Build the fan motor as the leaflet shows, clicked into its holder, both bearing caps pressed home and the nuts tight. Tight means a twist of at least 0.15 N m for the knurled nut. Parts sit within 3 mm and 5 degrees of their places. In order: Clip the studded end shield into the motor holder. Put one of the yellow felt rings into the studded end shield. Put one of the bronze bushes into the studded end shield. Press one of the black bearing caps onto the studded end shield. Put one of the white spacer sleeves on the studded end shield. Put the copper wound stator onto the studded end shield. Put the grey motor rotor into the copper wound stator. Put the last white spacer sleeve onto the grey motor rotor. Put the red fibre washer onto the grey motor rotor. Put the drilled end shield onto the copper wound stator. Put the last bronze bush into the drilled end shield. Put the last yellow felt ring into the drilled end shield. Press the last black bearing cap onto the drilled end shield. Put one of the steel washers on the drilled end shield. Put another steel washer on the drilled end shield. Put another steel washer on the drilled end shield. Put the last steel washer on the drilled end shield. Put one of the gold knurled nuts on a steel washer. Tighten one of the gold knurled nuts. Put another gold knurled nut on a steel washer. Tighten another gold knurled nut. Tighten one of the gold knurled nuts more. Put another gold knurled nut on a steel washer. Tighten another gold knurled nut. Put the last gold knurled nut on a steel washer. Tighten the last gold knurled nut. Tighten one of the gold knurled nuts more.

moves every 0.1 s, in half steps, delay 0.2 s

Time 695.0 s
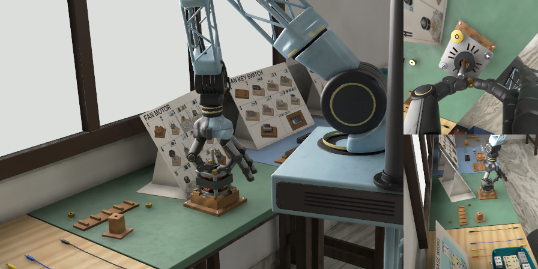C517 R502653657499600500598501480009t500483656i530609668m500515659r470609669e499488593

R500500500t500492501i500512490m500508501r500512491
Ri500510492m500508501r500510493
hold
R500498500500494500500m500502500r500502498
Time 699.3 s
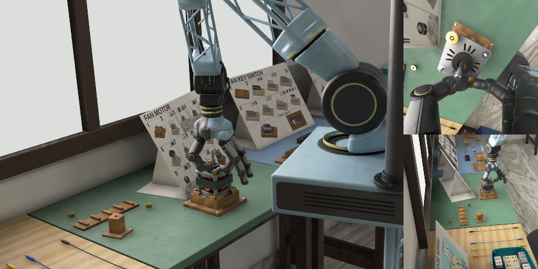C517 R502653657500600500596500471006t500484654i530595676m500513658r470595676e497489591

R501504497t500503499i500504498m500493497r500504498
R499500498t500498501i500511494m500503501r500511494
Rt500496502i500514492m500504501r500513493
R500498500t500494502i500514492m500505501r500512493
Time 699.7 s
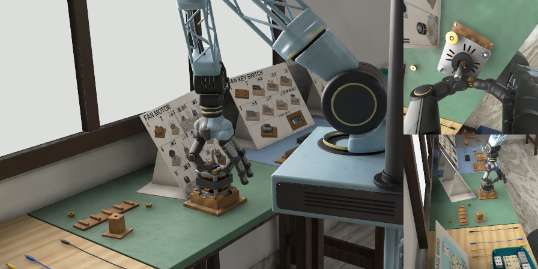C517 R502653657500600500596500471008t500483654i530597675m500514658r470597675e496489591

Ri500509494m500503500r500509495
R500500500501494502500t500495501i500510493m500504500r500509494
R500500500500462500500t500496501i500510492m500504500r500510493
R502500499500426500500t500498501i500509493r500509493
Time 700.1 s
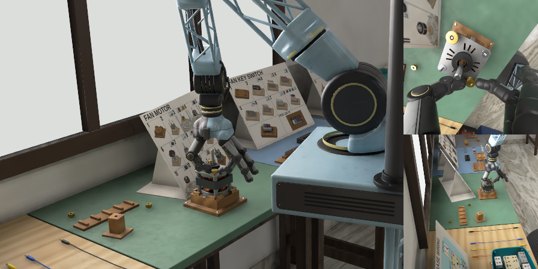C517 R502653657500600500596500471019t500477656i530612666m500520659r470611667e497489591

R500500500500410500500t500499501i500506495r500507494
R500500500500414500500i500504497r500505496
R500498500500446500500
Rr500502499
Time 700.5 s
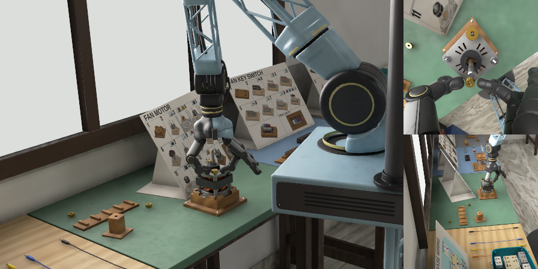C517 R502653657500600500597500524026t500475657i530623658m500523660r470622659e504485597

hold
hold
hold
hold
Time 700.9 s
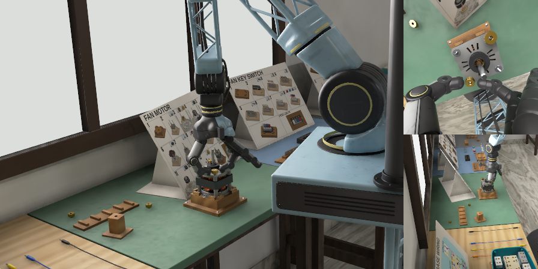C517 R502653657500600500592500539026t500474657i530625657m500523660r470625657e505484598

hold
R500486500
R500468500
R501448502
R500434504
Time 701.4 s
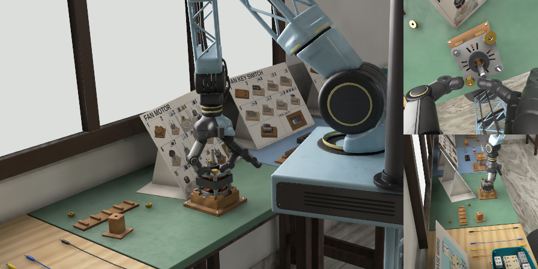C517 R502651657500600500592500538026t500474657i530625657m500523660r470624657e506483595

R499430512
R499434522
R496454544
R492476561
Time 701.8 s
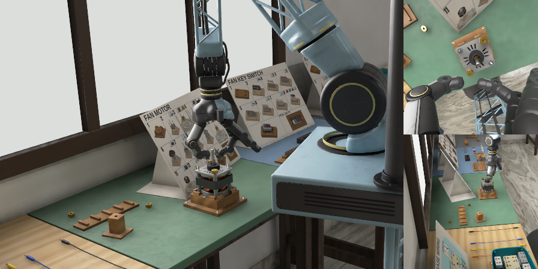C517 R502637659500600500592500538026t500474658i530625657m500523660r470624657e512476588

R492498570
R492510570
R494532555
R497554537
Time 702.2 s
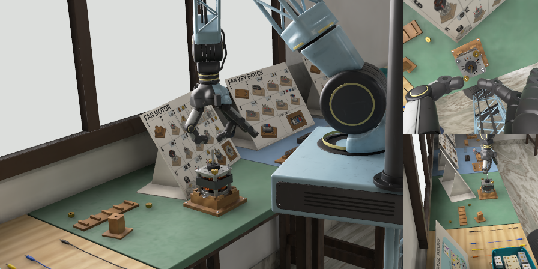C517 R501633672500600500592500538026t500474658i530625657m500523660r470624657e509480594

R498568521
R500570509
R500558504
R501540502
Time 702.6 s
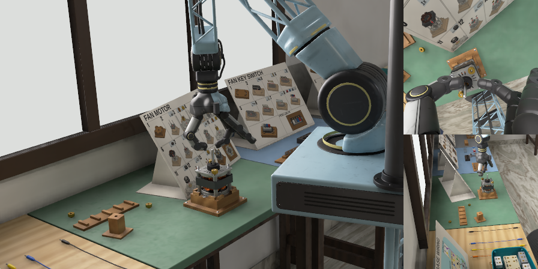C517 R500645679500600499592500538026t500474658i530625657m500523660r470624657e504489605

R502520499
hold
hold
hold
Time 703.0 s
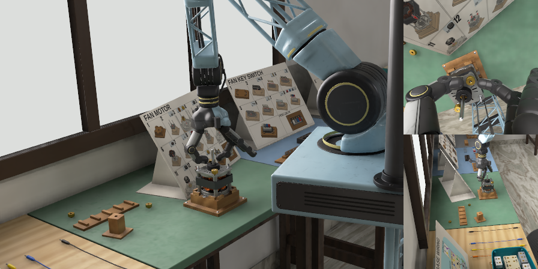C517 R500652679500600500592500538026t500474658i530625657m500523660r470624657e502492608

hold
R499502503
R499504503
R501504502
R500504500
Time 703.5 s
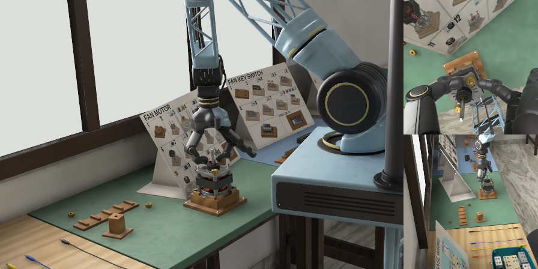C517 R500652680500600500592500538026t500474658i530625657m500523660r470624657e502492608

hold
R500502500
hold
hold
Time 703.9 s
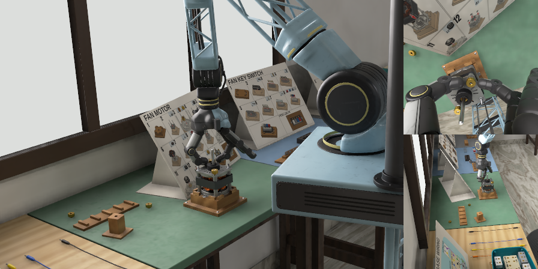C517 R500653680500600500592500538026t500474658i530625657m500523660r470624657e502493609

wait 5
Rt500503500m500497500
Rt500505500m500496500
Rm500496500
Rt500504500m500496500
Rm500496500
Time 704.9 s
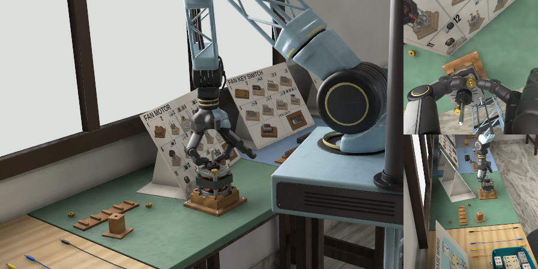C517 R500653680500600500592500538019t500478657i530625657m500520660r470624657e502493609

Rt500503500m500496500
R500502500t500503500m500495500
Rt500504500m500495500
R500504500t500504500m500495500
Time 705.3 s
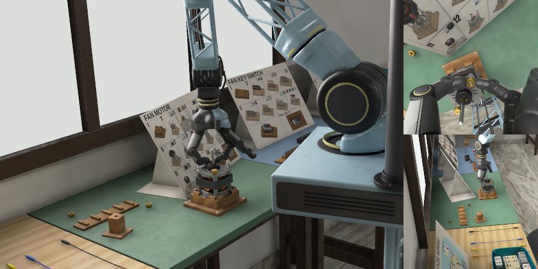C517 R500653680500600500592500538014t500480658i530625657m500518661r470624657e502492609

R500508500m500494500
R500510500500520500500t500505499m500493499
R500508500500558500500e469520485
R499506498500584500500t500500499m500494499e458528475
R499508498500594500500m500498499e454530472
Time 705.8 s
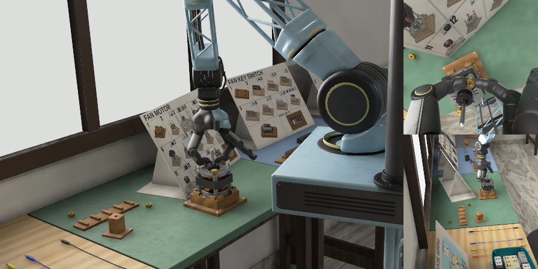C517 R500653680500600500598500520011t500482658i530625657m500516661r470624657e499494607

R501508497500574500500t500506496i500498501m500488494r500498501e467526480
R499506498500536500500t500514493i500495504m500479488r500495504e482514490
Rt500518490i500493506m500473483r500493506
Rt500515492i500492506m500476485r500492506
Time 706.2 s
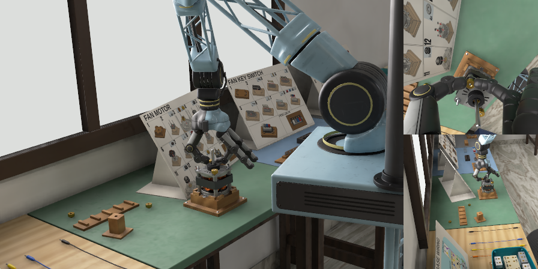C517 R501654680500600500596501470007t500482656i530622659m500513658r470622659e493498603

Ri500492506m500477486r500492506
R494508487t500513494i500492506m500478487r500492506
Ri500492505r500492505
Ri500492505r500492505
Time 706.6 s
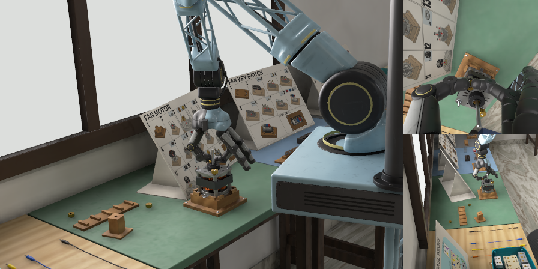C517 R501653681499600500595501470002t500485654i530613667m500511657r470612667e493498604

Ri500492505r500492505
Rt500511496i500492505m500480489r500492504
Rt500510496i500494503m500482491
Rt500506498i500502498m500490496r500503498
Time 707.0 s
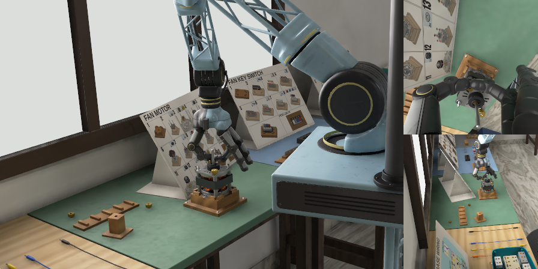C517 R501653682499600500595501470000t500487654i530602673m500508655r470602673e493498604

R490504478t500500501i500511493m500499501r500511494
R491498476t500496502i500514492m500505503r500513493
R491498476t500495502i500512493m500507503r500512492
R493498479t500493502i500509493m500508503r500509493
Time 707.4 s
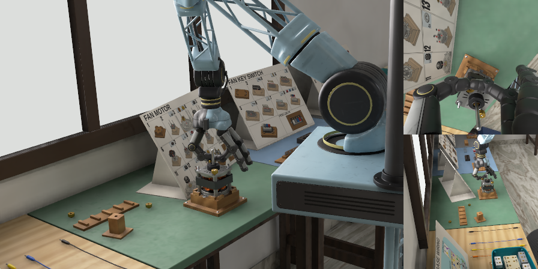C517 R501653682499600499595501470000t500486655i530610668m500509656r470610669e494499604

R494500483t500492502i500507494m500508502
R495500489502492499500t500492502m500508502r500506495
R498504495500458500500t500495501i500510492
R500502500500424500500r500506495
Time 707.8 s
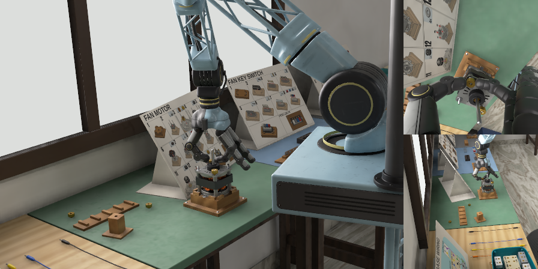C517 R500653679500600500596500473021t500477657i530616664m500521660r470614666e493498602

R503500501500410500500m500501500
R500498500500416500500r500505496
R498498501500450500500i500502498r500505496
R500500500500484500500r500505496
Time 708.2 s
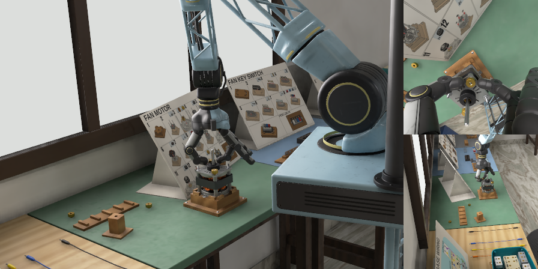C517 R500653680500600500595500532026t500474657i530624658m500523660r470616664e501493608

R499500498r500505496
Rr500505496
Rr500504496
Rr500503497
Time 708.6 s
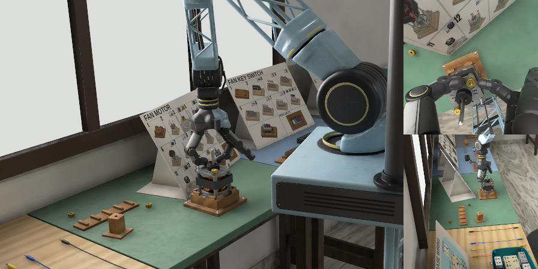C517 R500653680500600500592500539026t500474657i530623659m500523660r470622660e502493608

Ri500503497
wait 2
Rt500502501i500502498m500498500
R499502498t500505501m500495500
Rt500505500m500495500
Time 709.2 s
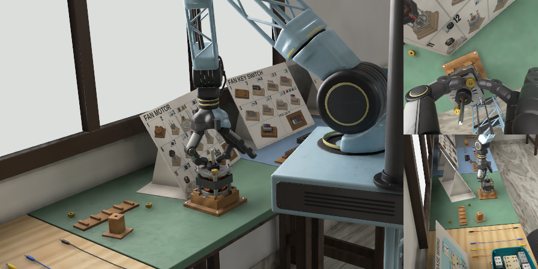C517 R500653680500600500592500538026t500474658i530622659m500523660r470624657e502493608

Rt500504500m500495500
Rt500503500m500495500
Rt500503500m500495500
R500504500t500504500m500494500
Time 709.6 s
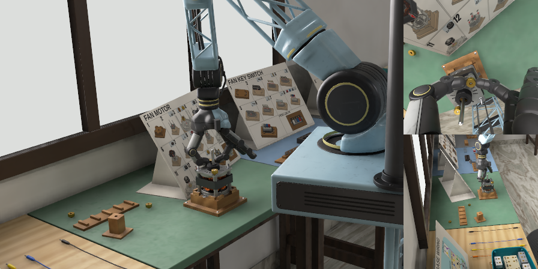C517 R500653680500600500592500538016t500479658i530622660m500518661r470624657e502493608

R500508500500504500500t500504499m500494499
R500508500500528500500t500505499m500493499
R499506498500556500500m500498499
R499506498500568500500t500501499
R500506500500566500500t500505496i500501499m500488494r500497503
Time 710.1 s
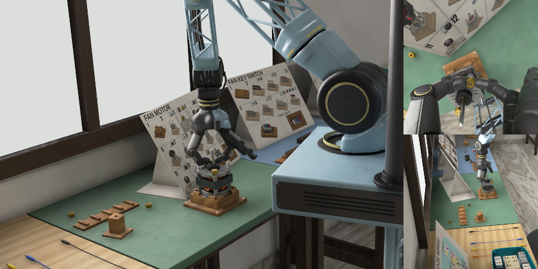C517 R500653680500600500597500525013t500481658i530622660m500517661r470624657e499494607

R502506499500542500500t500511493i500498502m500478488r500493506
R500504500500516500500t500516490i500494505m500473483r500493506
Rt500514493i500492506m500476486r500492506
Ri500492506r500492506
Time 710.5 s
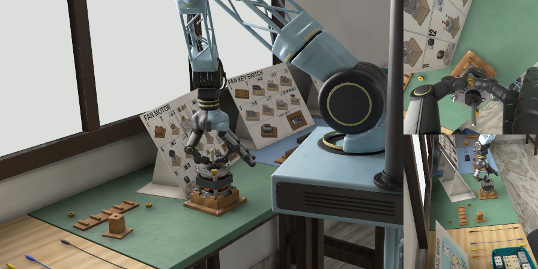C517 R500654679499600500599501488007t500483656i530620662m500513658r470620661e496496604

Ri500494505r500492506
Rt500511495i500493504m500479488r500492505
R502504519t500510496i500496503m500481490r500492505
Rm500482492r500493504
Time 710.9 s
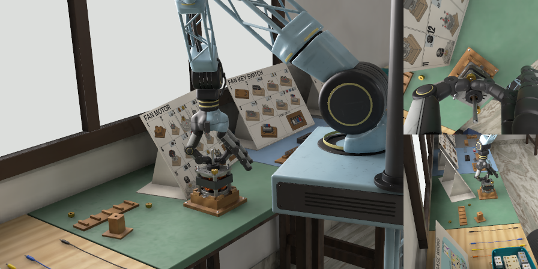C517 R500654677500600501599500487000t500488653i530611668m500508654r470611668e495496603

Rt500509498m500485493r500492504
Rt500511496m500484491
R517502527t500499505i500518486m500504506r500522484
R520510524496502500500t500497504i500513490m500514505r500518489
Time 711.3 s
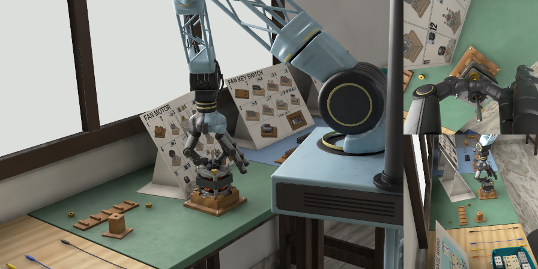C517 R498653676500600501599500488000t500487653i530607671m500502655r470601673e495495601

R520512515t500495504m500517505r500516489
R522512510t500495502i500505496m500521505r500508493
R510508508t500494501m500522509
Rt500495500i500505496m500519508
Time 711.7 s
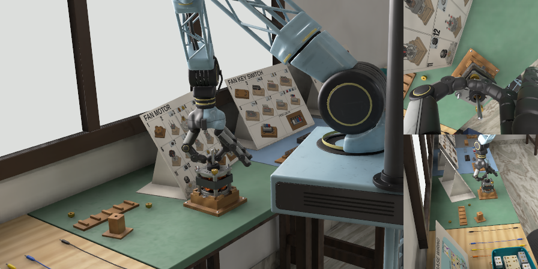C517 R500652679501600500599499487002t500480658i530618663m500505652r470620661e495496603

R498508501i500505496m500511506
R499502498501486502500m500502501
R499498498501458502500m500499500
R500498500500438500500e522486514
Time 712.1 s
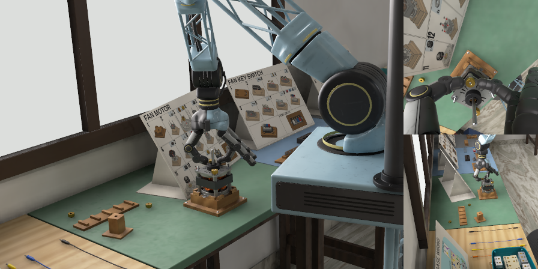C517 R500653680500600500599500488027t500475658i530623658m500525660r470624657e496496604

R501498502500432500500i500502498
R500498500500444500500
R502500499500472500500
R503500501
